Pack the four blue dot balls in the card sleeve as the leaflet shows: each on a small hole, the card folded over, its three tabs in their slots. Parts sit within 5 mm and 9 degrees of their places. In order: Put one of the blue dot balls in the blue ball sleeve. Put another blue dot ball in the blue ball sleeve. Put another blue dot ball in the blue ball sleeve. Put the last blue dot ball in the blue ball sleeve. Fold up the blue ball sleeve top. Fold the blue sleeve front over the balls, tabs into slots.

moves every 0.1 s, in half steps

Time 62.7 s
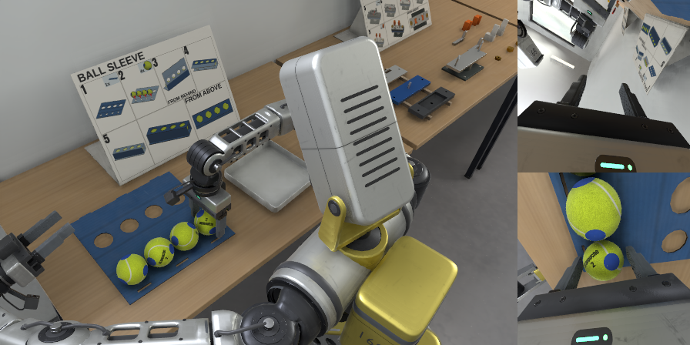C545 R481719428500600500426500567069e535666476 L415681396564477573435534568060e438669324

R502500501500500500506
hold
hold
hold
hold
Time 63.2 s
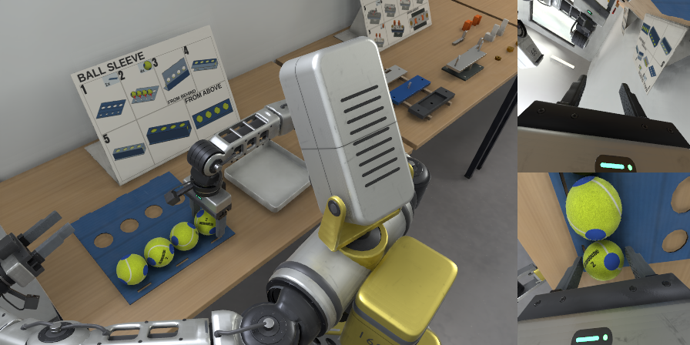C545 R481719428500600500426500567075e535666476 L415681396564477573435534568060e438669324

R500494500
R498488499
R499478497
R501470498
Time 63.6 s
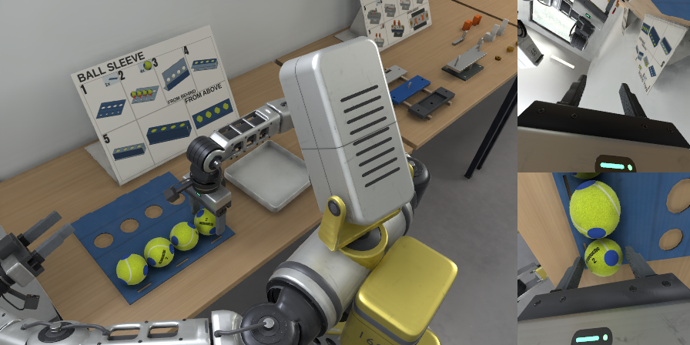C545 R481716428500600500426500567075e535664476 L415681396564477573435534568060e438669324

R501460498
R500452500
R500450500500502500500
R497454501500506500500
